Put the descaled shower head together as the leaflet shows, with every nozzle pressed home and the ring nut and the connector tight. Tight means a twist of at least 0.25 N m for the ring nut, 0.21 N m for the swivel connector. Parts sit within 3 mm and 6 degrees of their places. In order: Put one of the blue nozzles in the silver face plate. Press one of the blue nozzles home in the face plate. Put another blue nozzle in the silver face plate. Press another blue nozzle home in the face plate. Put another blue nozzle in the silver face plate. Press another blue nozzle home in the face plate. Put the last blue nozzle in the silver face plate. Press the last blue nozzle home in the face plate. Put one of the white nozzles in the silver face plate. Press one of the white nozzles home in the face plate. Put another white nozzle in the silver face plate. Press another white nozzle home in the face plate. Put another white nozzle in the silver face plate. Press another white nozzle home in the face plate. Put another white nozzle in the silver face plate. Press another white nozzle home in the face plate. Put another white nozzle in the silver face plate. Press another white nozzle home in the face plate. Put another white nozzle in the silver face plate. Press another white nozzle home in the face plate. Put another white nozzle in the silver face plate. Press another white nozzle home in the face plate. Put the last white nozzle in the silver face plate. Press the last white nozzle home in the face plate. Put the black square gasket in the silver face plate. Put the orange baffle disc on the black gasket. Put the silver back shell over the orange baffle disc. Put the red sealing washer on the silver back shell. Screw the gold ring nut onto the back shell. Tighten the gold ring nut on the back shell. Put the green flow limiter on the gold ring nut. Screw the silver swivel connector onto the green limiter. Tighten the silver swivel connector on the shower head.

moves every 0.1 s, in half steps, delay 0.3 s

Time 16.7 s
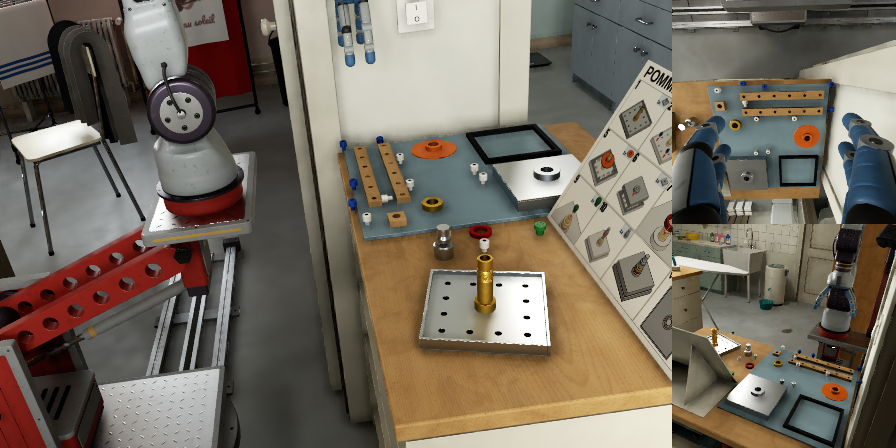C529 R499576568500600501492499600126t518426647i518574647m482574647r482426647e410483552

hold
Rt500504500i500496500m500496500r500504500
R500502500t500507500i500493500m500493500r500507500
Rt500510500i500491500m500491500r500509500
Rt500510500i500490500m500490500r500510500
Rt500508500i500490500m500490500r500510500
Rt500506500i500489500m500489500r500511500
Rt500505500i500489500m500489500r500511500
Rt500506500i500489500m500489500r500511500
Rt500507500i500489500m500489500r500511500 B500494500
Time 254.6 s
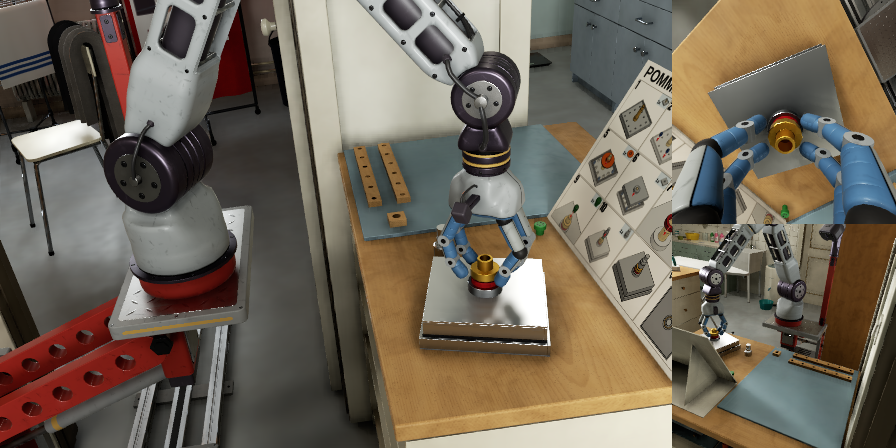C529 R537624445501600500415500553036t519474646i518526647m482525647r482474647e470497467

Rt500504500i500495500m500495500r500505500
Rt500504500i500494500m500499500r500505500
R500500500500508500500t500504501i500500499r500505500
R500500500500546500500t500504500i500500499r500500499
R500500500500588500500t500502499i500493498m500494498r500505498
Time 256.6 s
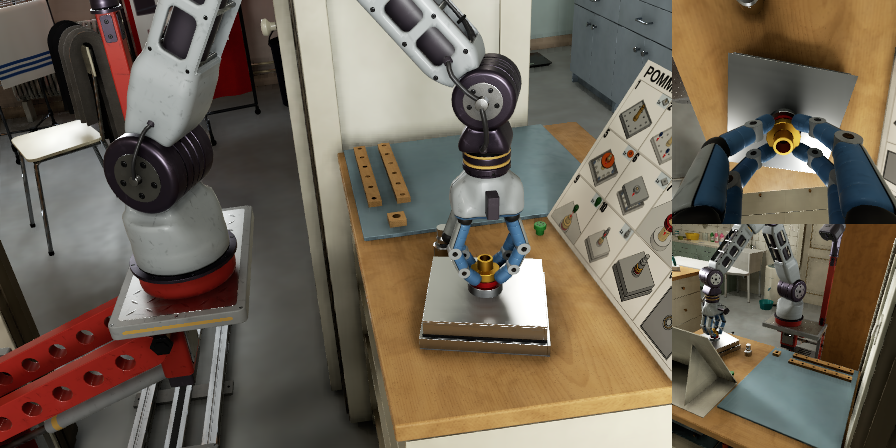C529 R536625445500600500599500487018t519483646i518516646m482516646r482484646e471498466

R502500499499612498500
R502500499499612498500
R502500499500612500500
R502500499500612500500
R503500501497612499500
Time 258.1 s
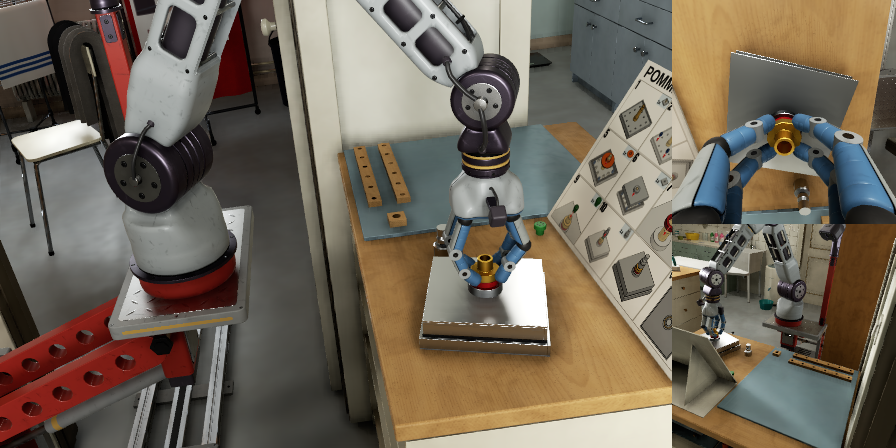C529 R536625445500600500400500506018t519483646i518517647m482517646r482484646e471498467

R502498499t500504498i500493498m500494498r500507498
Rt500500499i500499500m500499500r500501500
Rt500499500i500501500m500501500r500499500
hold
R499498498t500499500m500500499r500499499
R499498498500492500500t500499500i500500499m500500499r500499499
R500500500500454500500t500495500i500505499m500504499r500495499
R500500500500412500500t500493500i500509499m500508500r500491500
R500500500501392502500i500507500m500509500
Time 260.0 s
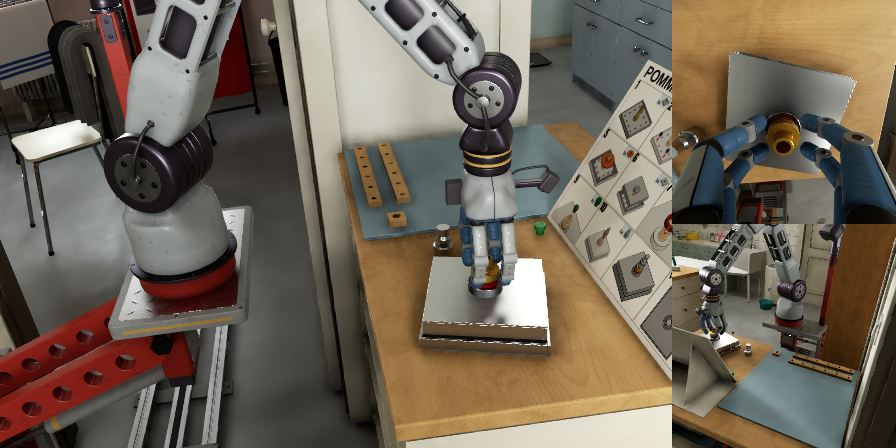C529 R537624445500600500512500401037t519473647i518526647m482527647r482473647e471498467

R500500500500388500500
R500500500501388502500
R500500500501388502500
R500500500500388500500
R500500500500388500500
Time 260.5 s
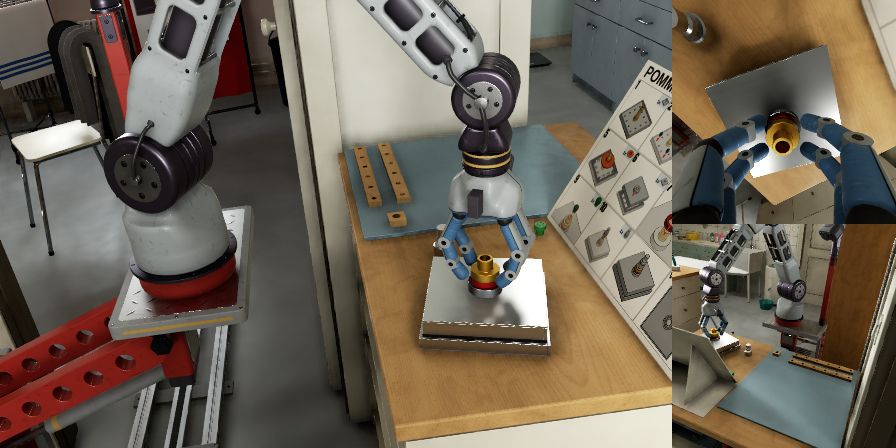C529 R537624445501600500592499460037t519473647i518526647m482527647r482474647e470497467

R500500500500388500500
R500500500501386502500
R500500500501386502500
R500500500500388500500
R500500500500388500500
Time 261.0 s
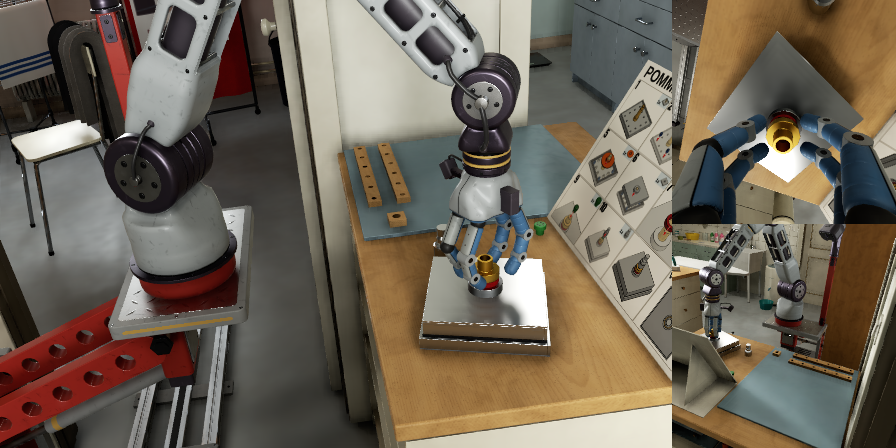C529 R537625445501600500581500559037t519473647i518526647m482527647r482474647e470497467

R500500500500388500500
R500500500501388502500
R500498500500388500500
R500500500500388500500
R500500500500394500500
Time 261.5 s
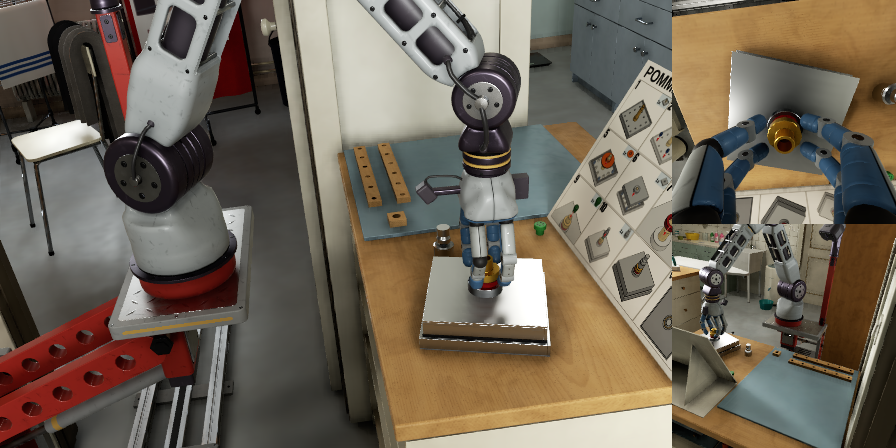C529 R537625445500600500490500599037t519473647i518526647m482527647r482474647e471498467

R500500500500434500500
R500500500500476500500
hold
hold
R500502500t500503500i500498500m500498500r500502500
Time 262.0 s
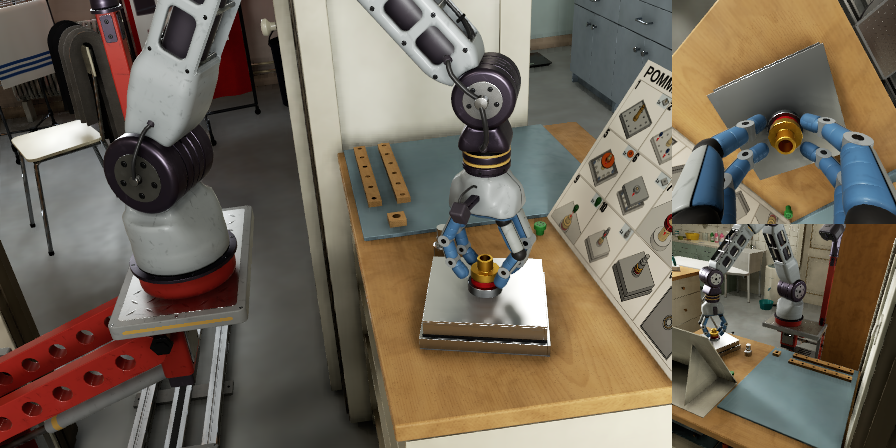C529 R537624445501600500415501553037t519473647i518526647m482527647r482474647e470497467

Rt500506500i500495500m500495500r500505500
Rt500506500m500495500r500505500
Rt500506500i500495500m500495500r500505500
Rt500506500i500495500m500495500r500505500
Rt500506500i500495500m500495500r500505500
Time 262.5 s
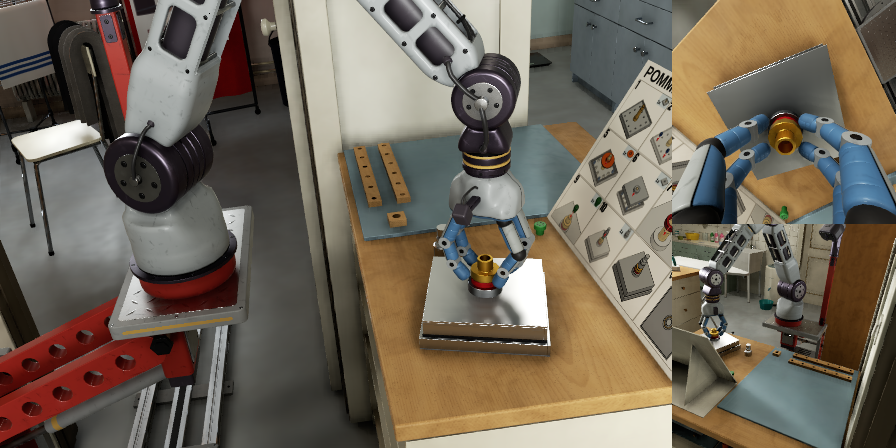C529 R537625445500600500415500552030t519478647i518523647m482524647r482476647e471498467

Rt500506500i500499500m500498500r500505500
R500500500500508500500t500500499m500500499r500505500
R500502500500546500500t500504499i500496499m500496499r500503499
R500502500500588500500t500507497i500490497m500489497r500507497
R500500500500608500500t500509497i500488496m500487496r500508496
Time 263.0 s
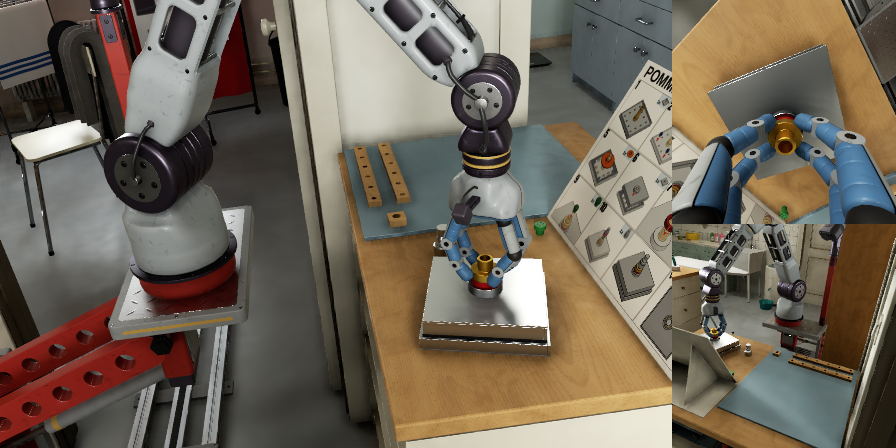C529 R537625445501600500415501553020t519484648i518520647m482520647r482483647e471498467

R500500500500612500500t499509497i500487496r500509497
R500500500500612500500t499510496i500487495m500487495r500510496
R501500502500612500500t499511496i500486495m500486495r500512496
R501500502499612498500
R503500501499614498500m500487496
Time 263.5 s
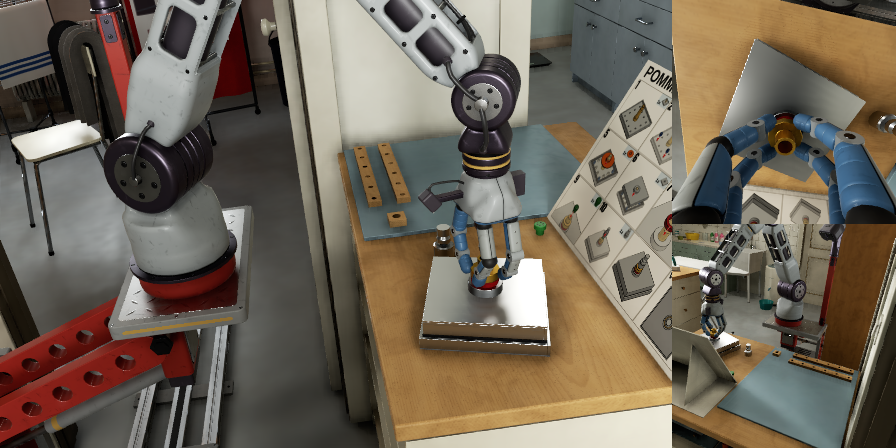C529 R536625445500600500483500598018t519485647i518518647m482518646r482484646e471498466

R503500501500614500500
R503500501500612500500
R502500499499612498500
R502500499499612498500
R502500499500612500500
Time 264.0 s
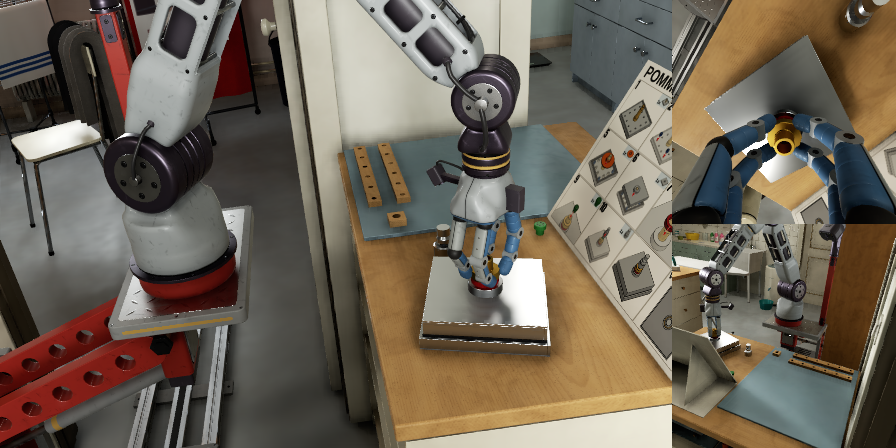C529 R536625445500600500576500565017t519484647i518517646m482517646r482484646e471498467

R503500501500614500500
R504500500499614498500
R504500498499612498500
R502500499499612498500
R502500499499612498500
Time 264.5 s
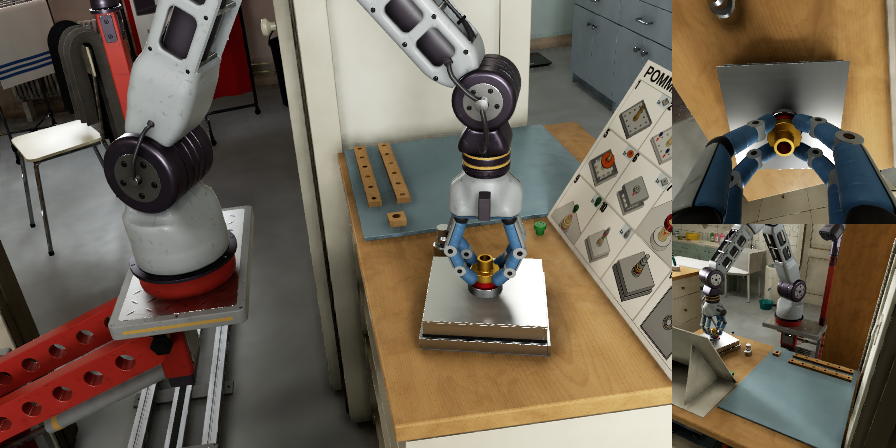C529 R536625445500600500594500467017t519484647i518517646m482517647r482484646e471498467

R502500499499612498500
R504500498500614500500
R504500498500614500500
R502500499497612499500
R502500499497612499500
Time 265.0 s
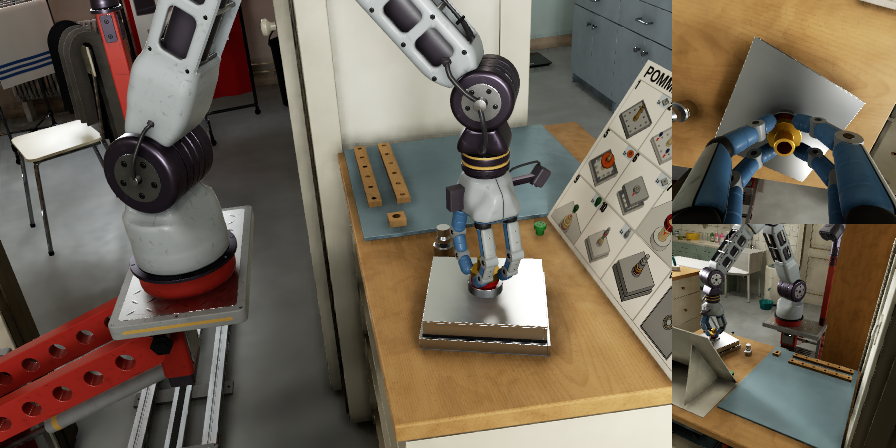C529 R536625445500600500520500402017t519484647i518517646m482517647r482484647e471498467

R502500499500612500500
R501500497500614500500
R501500497498614501500
R502500499498612501500
R502500499499604498500
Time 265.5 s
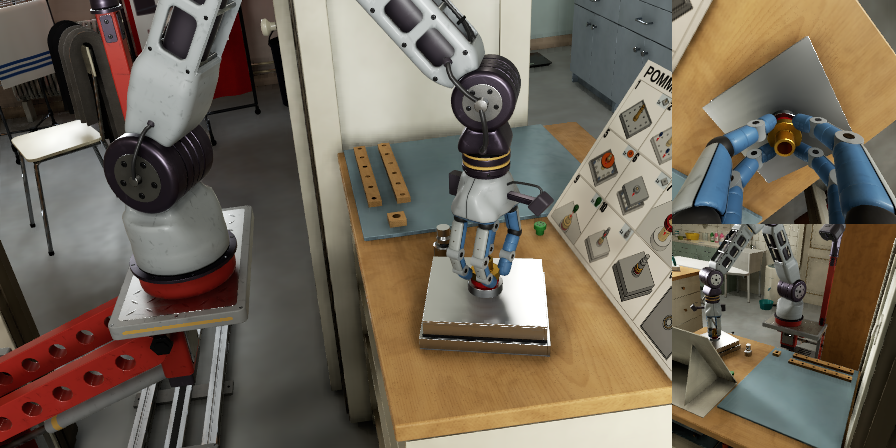C529 R536625445500600501425501434017t519485647i518517646m482517647r482484647e471498466

R500500500499566498500
R499500498500526500500
Rt499509496i500489496m500489496r500510496
Rt499508497i500492498m500491497r500508497
Rt500506498i500493498m500493498r500507498
